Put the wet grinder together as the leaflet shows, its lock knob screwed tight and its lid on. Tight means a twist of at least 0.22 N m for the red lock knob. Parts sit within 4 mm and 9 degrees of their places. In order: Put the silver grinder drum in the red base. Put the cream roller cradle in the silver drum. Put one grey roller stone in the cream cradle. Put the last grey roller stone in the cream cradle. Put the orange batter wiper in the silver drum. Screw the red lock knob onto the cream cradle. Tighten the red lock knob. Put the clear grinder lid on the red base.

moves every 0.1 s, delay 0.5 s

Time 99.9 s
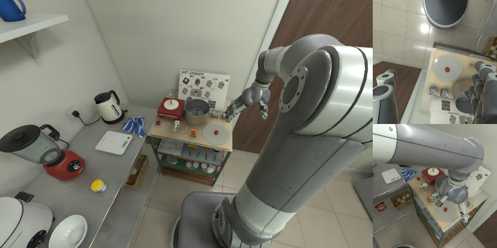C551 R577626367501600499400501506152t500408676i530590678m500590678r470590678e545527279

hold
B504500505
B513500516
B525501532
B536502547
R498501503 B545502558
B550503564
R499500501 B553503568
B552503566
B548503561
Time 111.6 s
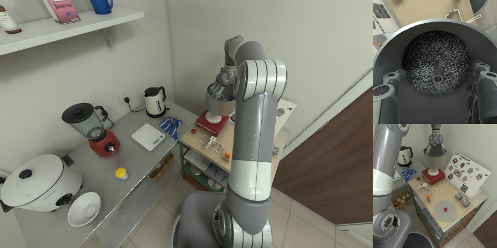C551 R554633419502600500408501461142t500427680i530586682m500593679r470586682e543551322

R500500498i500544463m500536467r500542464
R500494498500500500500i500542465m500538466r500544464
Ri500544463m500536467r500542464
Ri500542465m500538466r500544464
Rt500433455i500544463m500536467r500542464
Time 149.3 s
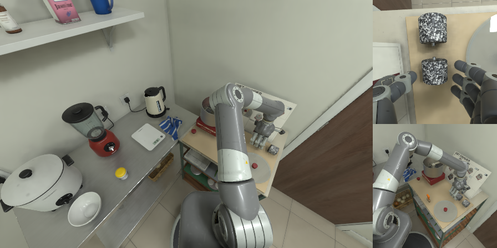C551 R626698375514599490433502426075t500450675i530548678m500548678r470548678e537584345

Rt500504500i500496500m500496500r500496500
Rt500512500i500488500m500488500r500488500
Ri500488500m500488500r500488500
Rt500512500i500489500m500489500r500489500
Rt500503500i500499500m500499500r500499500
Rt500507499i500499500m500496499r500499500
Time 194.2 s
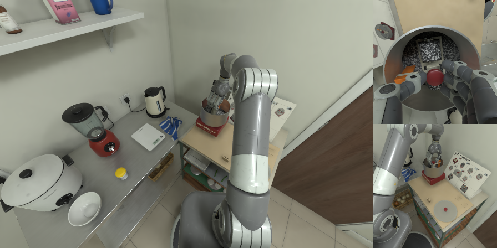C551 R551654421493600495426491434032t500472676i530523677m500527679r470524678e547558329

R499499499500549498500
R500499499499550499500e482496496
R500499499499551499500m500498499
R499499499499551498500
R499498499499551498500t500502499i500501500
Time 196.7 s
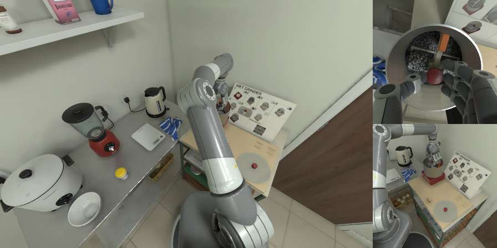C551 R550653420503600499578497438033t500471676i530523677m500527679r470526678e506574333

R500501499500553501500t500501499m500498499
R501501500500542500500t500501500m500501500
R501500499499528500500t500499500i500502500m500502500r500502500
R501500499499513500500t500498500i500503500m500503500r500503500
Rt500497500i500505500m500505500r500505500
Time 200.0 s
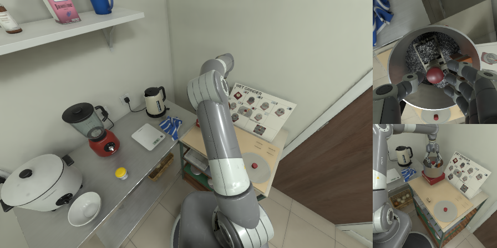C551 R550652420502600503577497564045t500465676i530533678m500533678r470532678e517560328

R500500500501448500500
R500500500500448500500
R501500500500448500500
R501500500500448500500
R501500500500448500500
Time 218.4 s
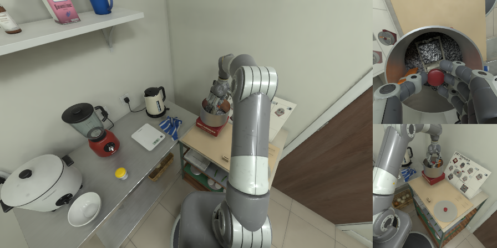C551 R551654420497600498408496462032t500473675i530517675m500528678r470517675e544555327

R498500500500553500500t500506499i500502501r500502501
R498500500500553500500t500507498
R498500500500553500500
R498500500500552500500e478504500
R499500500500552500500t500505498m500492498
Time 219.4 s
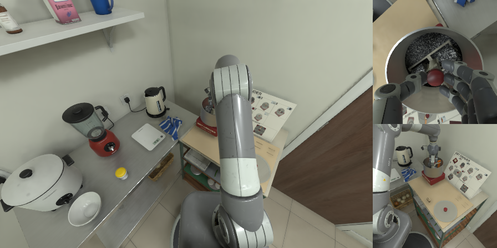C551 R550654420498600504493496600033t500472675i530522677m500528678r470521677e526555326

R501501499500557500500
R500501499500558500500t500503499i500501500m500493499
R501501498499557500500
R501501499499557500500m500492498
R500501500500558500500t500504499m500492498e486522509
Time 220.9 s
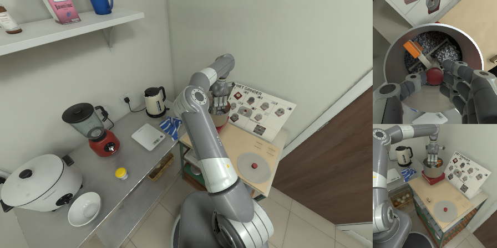C551 R550654420500600497498497400032t500471676i530523677m500526678r470522677e502583336

R500502499499502501500t500497500i500505500m500505500r500505500
Rt500496499i500506500r500507500
Ri500506501r500506501
Rr500505501
R501499500500492500500m500501500
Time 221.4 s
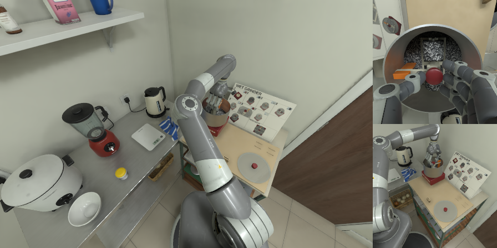C551 R550654420498600498431497427037t500468676i530524677m500528678r470524677e499590338

R501497500500480500500t500501500
R501496500500466500500t500501500i500501500
R500497500500454500500
R500498501501449500500e506483495
R500498501501447500500
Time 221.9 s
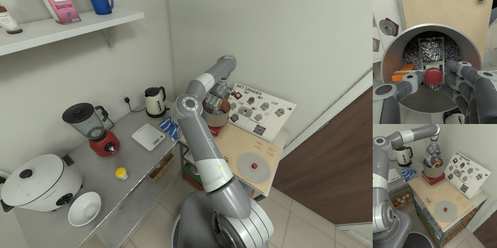C551 R550655420498600497435496424044t500465675i530531678m500532678r470531678e500590338

R500499500500447499500
R500499500500447499500
R500500500500447500500
R500499500500447500500
R501499500500447500500e509483493
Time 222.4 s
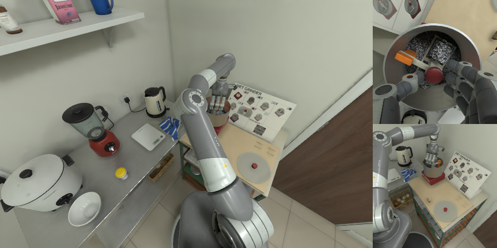C551 R550653420500600497503497400044t500465675i530532678m500532678r470532678e504580336

R500500499500447500500
R499500499500447500500
R500499499500447500500
R501499499500447500500
R500500500500447500500
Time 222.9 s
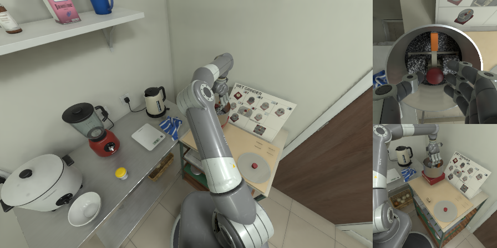C551 R550653420504600499587496451044t500465675i530532678m500533678r470532678e509570332

R500500500500447500500e516488495
R500500500500447500500
R501500500500447501500
R501501500500447501500m500499500r500499500
R501502500500453500500t500508500i500491500m500491500r500491500
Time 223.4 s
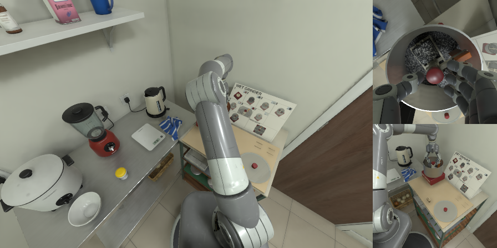C551 R550653420503600502587496549044t500465675i530532678m500533678r470532678e517560328

R500502499500463500500t500511500i500488500m500488500r500489500
R500502499500477500500t500507500i500494500m500494500r500499500
R501501500500491500500t500508498i500497499m500496499r500497499
R500501500t500518493i500494497m500490496r500492497
Rt500528487i500488495m500483494r500485495
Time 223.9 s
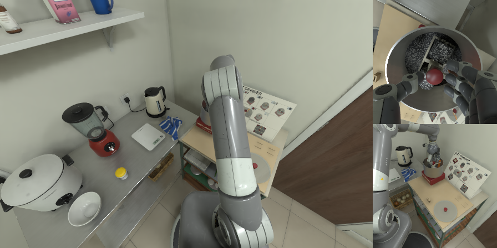C551 R550654420499600504505496600043t500466675i530532678m500532678r470531678e527555326

Rm500483494
R500500502500509500500t500527488i500491497m500479493r500490497e493502502
R499500502500521500500t500526489i500495499m500477493
R499500503500535500500
R500500503500547500500t500524490r500499500
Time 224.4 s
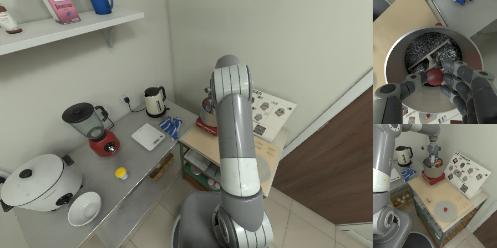C551 R550654420498600503476497597030t500474675i530520676m500527678r470520676e530555326

R500500503499553500500t500522491i500501501m500478493r500501501
R500500503499554500500t500521492i500502501m500478494r500502501
R501500502500555499500t500519493i500503501m500479494r500503501e478515506
R502500502500556499500m500480494
R502500502500557500500t500518493i500502501r500502501
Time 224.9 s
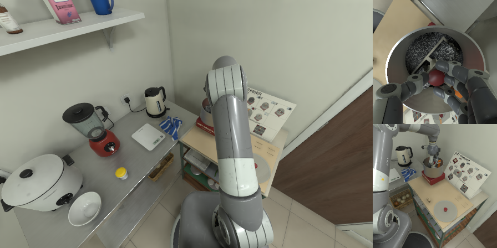C551 R550655420500600504525496597029t500477674i530509673m500528678r470508673e524556327

R503500501500557500500t500517494
R503500500500557500500m500481495r500501501e483521510
R503500500500558500500
R503500499500558500500t500517494i500501500r500501500
R503500499500558500500t500516494
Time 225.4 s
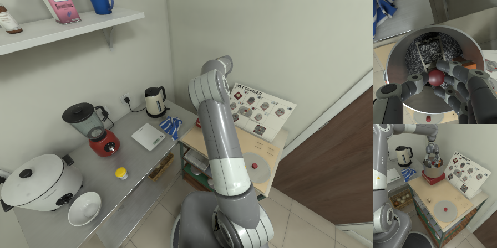C551 R550654420503600502596496528029t500476675i530512674m500528678r470511674e514563329

R503500498500553500500t500516494m500482495r500501500
R502500498500543500500
R502500498500530500500i500501501
R502500498499515500500
hold
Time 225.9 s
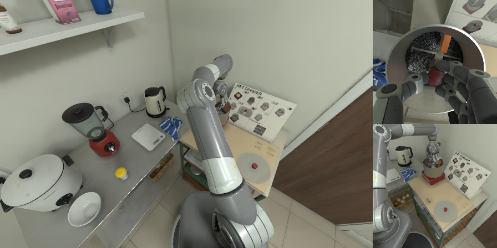C551 R550654420503600499577497437029t500475675i530513674m500528678r470512675e506574333

hold
R502500497t500513496m500485496
Rt500505499m500494499
Rt500499500i500501500m500501500
R502500498500502500500t500498500i500502500m500502500r500502500
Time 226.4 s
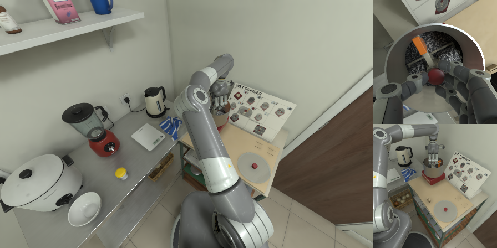C551 R550654421502600497534496406030t500475675i530514675m500529679r470512675e505578335

Rt500498499i500504500m500504500r500504500
Rt500497499i500505500m500505500r500505500
Rt500492500i500514502m500506500r500515502
Rt500491500i500514502m500502499r500516503
Ri500511502
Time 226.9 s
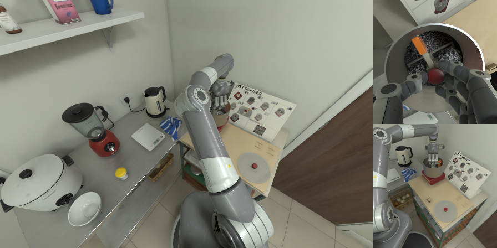C551 R550654420502600497533496406033t500473676i530515675m500529679r470512675e505578335

Rt500498500i500506501r500507501
Rr500504501
hold
R500499500t500501500i500501500
R500490500
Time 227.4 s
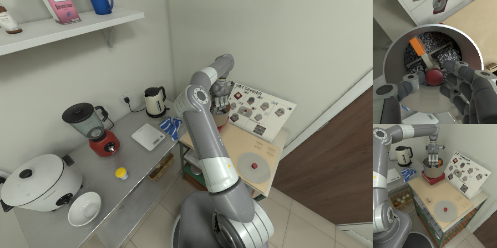C551 R550654420502600497532496405047t500464675i530529677m500535678r470528677e505578335

R500478500
R502467497
R505462492t500497500i500505500m500504500r500505500e504484492
R513466480500499500500t500496500i500506500r500506500
R520475468500498500500m500504500
R525489461500497501500r500502500
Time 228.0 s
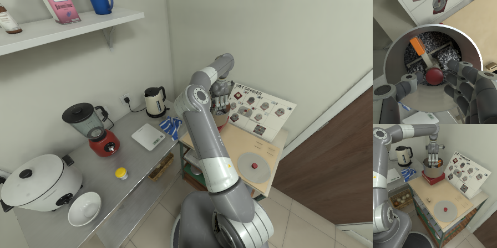C551 R550651420502600497532496405047t500463675i530533678m500534678r470533678e505576334

R528503458499497500500
R528515458499497500500
R526520459499497500500
R525521458499497499500
R525522459499497499500
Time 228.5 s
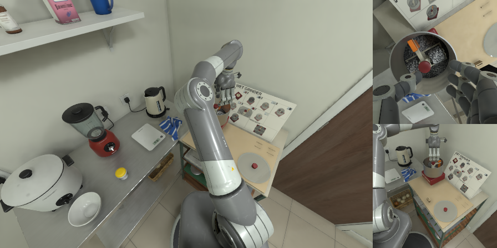C551 R557635410502600498534497406054t500460675i530538678m500538678r470538678e505564326

R525523461499497500500e500495495
R525524463499497500500e503497498
R524526465499497499500
R524526465500497499500
R524527464500497499500
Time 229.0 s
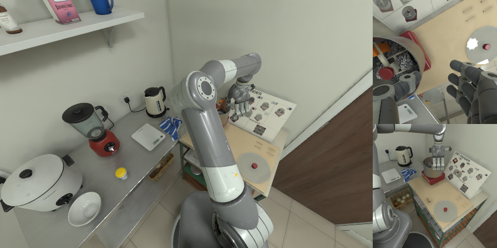C551 R571644387502600498540497408055t500460675i530539678m500538678r470538678e504556318

R523528464500498500500
R523528464500498500500
R523527464500497499500
R522527463499497499500
R521528464499497500500
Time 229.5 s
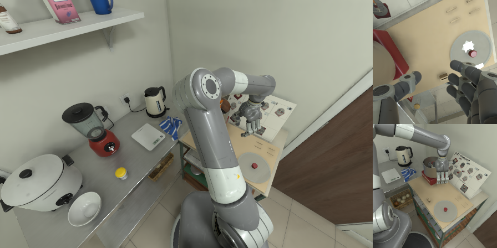C551 R585658367502600498545497411055t500460675i530539678m500538678r470538678e508554318

R521528466500498500500
R521526469500498499500
R517521475500499499500
R512516482
R506509490
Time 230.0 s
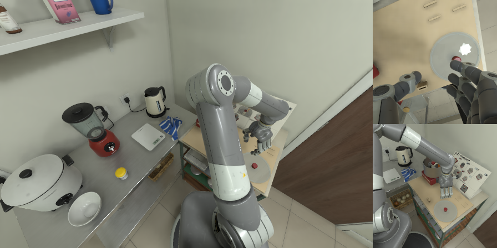C551 R597674347502600497550497414055t500460675i530539678m500538678r470538678e519553322

hold
hold
R500499500
R501501500t500503500i500497500m500497500r500497500
R501511500i500499500m500498500r500498500
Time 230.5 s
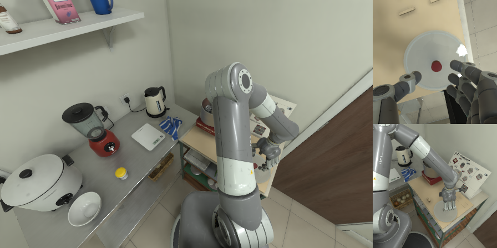C551 R606686333502600497552497415055t500460675i530539678m500538678r470538678e529555326

R500521499t500511498i500495499m500494499r500494499
R499525499t500501500i500499500m500499500r500499500
R500525499t500509498i500494499m500494499r500494499
R500521499t500497501i500499500m500500501r500500501
R500516499i500500501
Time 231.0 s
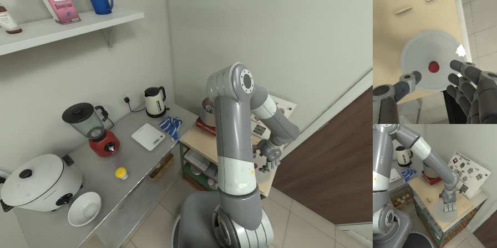C551 R607687333502600497552497415053t500461675i530538678m500537678r470537678e530556327

R499508500i500501501
R499502500m500501500r500501500
Rt500498501
hold
Rt500501501i500497500m500496500r500496500
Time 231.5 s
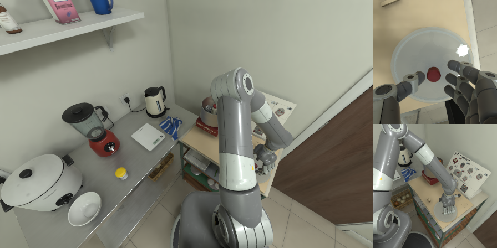C551 R607699332502600497552496415043t500467675i530534677m500533678r470533678e535562333

Rt500510501i500488500m500488500r500489500
Rt500506499i500497499m500496499r500496499
Rt500518495i500492498m500491498r500491498
Rt500528489i500486496m500486495r500485495
Rt500529488i500484496m500484495r500484495
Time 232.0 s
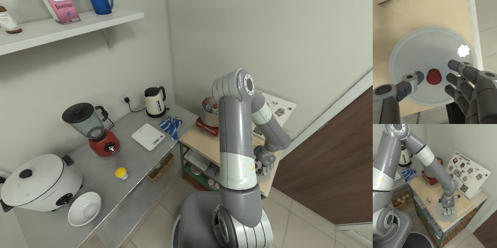C551 R607700333502600498552497415046t500465675i530534678m500534678r470534678e535562333

R500498500t500523490i500488497m500482495r500488497
R500489500t500518493m500479495r500495499
R499477501t500512496i500499501m500482496r500500501
R496463504t500507498i500503502m500482496r500503502e481482483
R492453509t500502501i500505503m500485497r500505503
